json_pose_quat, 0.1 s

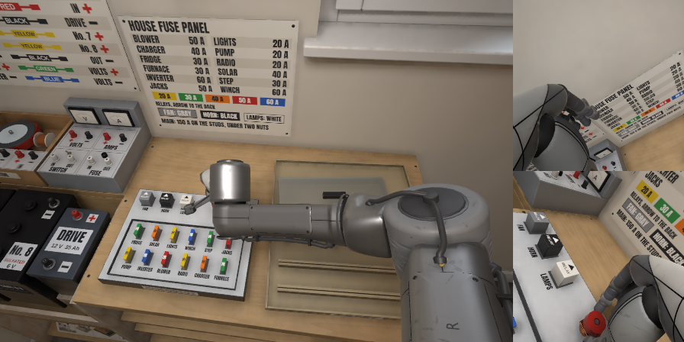R 701 -55 63, 0 0 -100, 90 43 0, 17, tips 15 27 134, 17 74 136, 6 47 80, -11 43 71. L 688 70 619, 0 0 -100, -100 0 0, 104, tips 9 10 133, 25 -112 135, 7 -113 135, -11 -113 131. Base. Camera 257 -187 711, 65 4 -76, 2 -100 -3
{"right": {"position": [0.701, -0.055, 0.063], "rotation": [0.002, 0.532, 0.847, 0.001], "gripper": 0.017, "thumb": [0.015, 0.027, 0.134], "index": [0.017, 0.074, 0.136], "middle": [0.006, 0.047, 0.080], "ring": [-0.011, 0.043, 0.071]}, "left": {"position": [0.688, 0.070, 0.619], "rotation": [0.000, 0.707, -0.707, -0.001], "gripper": 0.104, "thumb": [0.009, 0.010, 0.133], "index": [0.025, -0.112, 0.135], "middle": [0.007, -0.113, 0.135], "ring": [-0.011, -0.113, 0.131]}, "base": [0.000, 0.000, 0.000]}

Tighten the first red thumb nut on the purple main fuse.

{"right": {"position": [0.702, -0.054, 0.063], "rotation": [0.001, 0.532, 0.847, 0.002], "gripper": 0.016, "thumb": [0.015, 0.029, 0.135], "index": [0.017, 0.071, 0.136]}}
